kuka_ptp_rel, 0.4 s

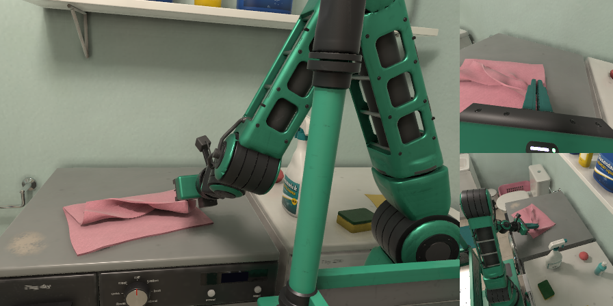R joints -81 19 7 143 59 -5 65, 582 333 914, 84 21 -50, 24 -97 0, 4. Camera -219 408 1266, 94 -21 -28, -20 -98 7

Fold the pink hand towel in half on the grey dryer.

PTP_REL {A1 -3.83, A2 5.24, A3 0.03, A4 3.17, A5 6.47, A6 -0.52, A7 10.26}
GRIP(3.8)
